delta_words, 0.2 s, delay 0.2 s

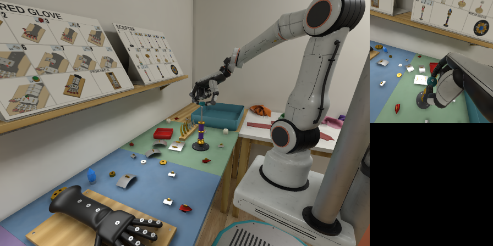R 87 255 874, -19 93 -32, -86 1 51, 17, tips 25 39 155, 24 92 156, 9 62 94, -14 60 84, -30 58 76. Base. Camera 1281, 0 37 93, 100 0 0

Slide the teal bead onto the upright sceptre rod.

R down 9 tipaway 0 close 15t500503499i500497499m500500499r500500500l500500500
